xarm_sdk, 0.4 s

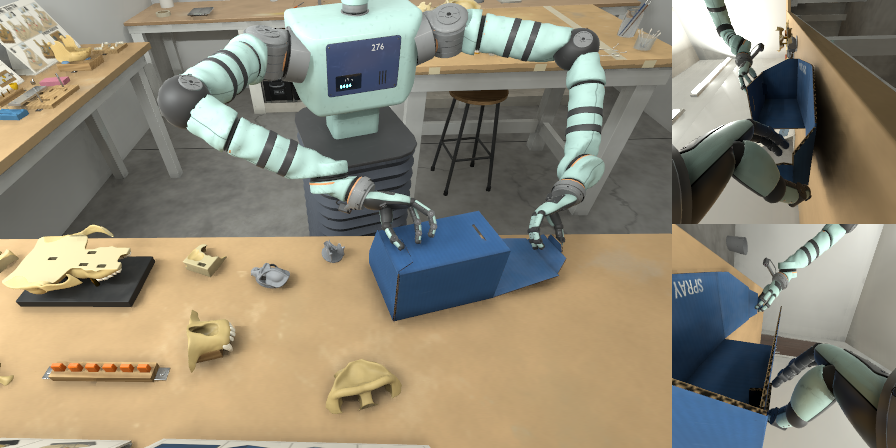R 543 -51 156, 83 15 -54, 4 95 32, 33, tips 4 13 103, 17 46 105, 3 71 105. L 554 266 54, 73 -25 -64, 2 94 -34, 51, tips 13 -7 105, 18 -71 106, 3 -71 105. Base. Camera 993 -299 655, -72 16 -67, 26 96 -4
right.set_servo_cartesian([543.0, -51.4, 155.9, 149.2, 51.2, 152.9])
right.set_gripper_position(347)
right.move_thumb(3.6, 13.2, 103.4)
right.move_index(17.2, 46.0, 105.3)
right.move_middle(3.2, 71.3, 105.3)
left.set_servo_cartesian([553.8, 266.2, 53.8, -151.8, 43.4, -161.2])
left.set_gripper_position(542)
left.move_thumb(12.9, -7.1, 104.6)
left.move_index(18.2, -71.3, 105.6)
left.move_middle(3.3, -70.8, 105.0)
base.move(0.0, 0.0, 0.0)

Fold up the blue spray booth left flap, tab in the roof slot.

right.set_servo_cartesian([543.5, -51.7, 152.3, 148.6, 50.4, 152.3])
right.set_gripper_position(390)
right.move_thumb(13.6, 9.0, 103.8)
right.move_index(17.2, 45.8, 105.3)
right.move_middle(3.1, 70.6, 105.4)
left.set_servo_cartesian([552.7, 227.9, 86.2, -146.7, 44.0, -156.7])
left.set_gripper_position(546)
left.move_thumb(12.9, -7.3, 104.6)
left.move_index(18.2, -71.4, 105.7)
left.move_middle(3.1, -70.2, 105.0)
